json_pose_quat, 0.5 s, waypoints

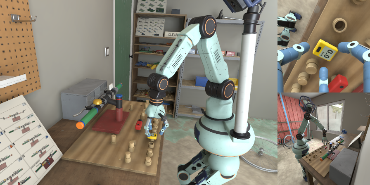R 318 278 942, 0 1 -100, 100 -1 0, 57, tips 0 -37 147, 32 18 146, -32 18 147. Base. Camera 283 1038 1410, 14 -93 -34, -98 -17 5
{"arm": {"position": [0.318, 0.278, 0.942], "rotation": [0.001, -0.711, -0.703, -0.003], "gripper": 0.057, "thumb": [0.000, -0.037, 0.147], "index": [0.032, 0.018, 0.146], "middle": [-0.032, 0.018, 0.147]}, "base": [0.000, 0.000, 0.000]}

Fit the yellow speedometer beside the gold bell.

{"arm": {"position": [0.320, 0.278, 0.920], "gripper": 0.042, "thumb": [0.000, -0.027, 0.147], "index": [0.025, 0.015, 0.146], "middle": [-0.025, 0.014, 0.147]}}
